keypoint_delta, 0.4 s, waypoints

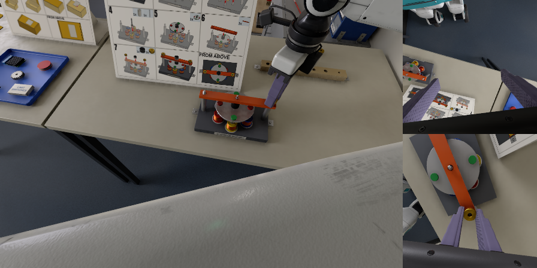R 201 394 341, 0 100 0, 66 0 75, 24. L -262 26 207, 0 100 0, -97 0 -24, 128. Base. Head -14 60. Camera 510, 0 87 50, 100 0 0

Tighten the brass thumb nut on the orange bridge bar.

R500499500515501519485501480 L500500500 E503498
